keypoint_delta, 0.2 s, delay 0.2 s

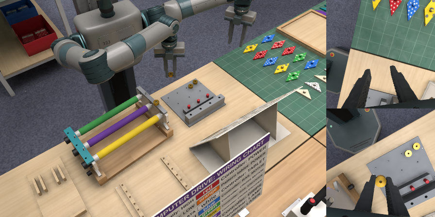R -15 885 960, 0 100 0, 100 0 -4, 23. L 304 843 1122, 0 100 0, 86 0 -51, 45. Base. Camera 1902, -4 76 65, 100 6 0

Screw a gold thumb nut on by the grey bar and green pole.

R481482481524499492476499507 L500500500500500500500500500 B500500500
